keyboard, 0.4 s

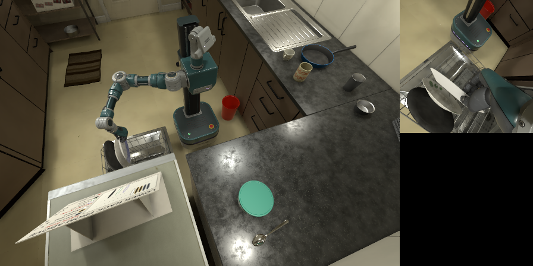R -536 1123 576, -38 90 -20, 80 43 41, 0, tips 15 37 123, 20 49 124, 4 48 124, -13 47 122, -28 49 109. Base. Camera 1729, 1 88 48, 100 -1 0

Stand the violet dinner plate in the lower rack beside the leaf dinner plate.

> d4 f33 w2 thumb 2 0 -1 index 0 1 0 middle 0 1 0
